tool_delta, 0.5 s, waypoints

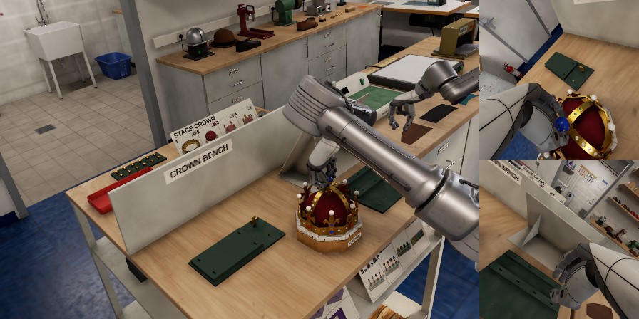R 500 696 1322, 0 100 -1, -67 0 75, 20, tips 16 33 134, 26 69 136, 7 69 135, -11 44 71. L 194 725 1074, 30 94 13, 83 -33 45, 25, tips 15 -30 134, 26 -71 135, 7 -70 135, -11 -45 64. Base. Camera 1797, -6 50 86, 99 11 0

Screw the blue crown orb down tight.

R500500500500500500499t500499500i500500500m500500500r500500500 L502501501501470591486t501480494i498510497m500509496r500498496 B500500500
